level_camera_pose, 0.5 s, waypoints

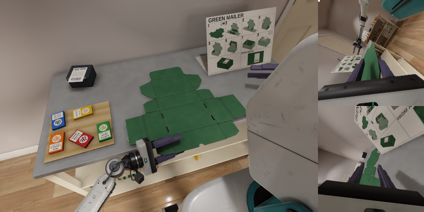R 444 517 615, -95 17 25, 23 95 21, 50. L 66 596 275, 91 11 39, 15 81 -57, 50. Base. Camera 624, -2 78 62, 100 3 0
R611629404405517525523595521050 L516649319591511539515581443050 B500500500

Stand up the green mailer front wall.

R611629404405518524524595522051 L516649319591511539515581443044
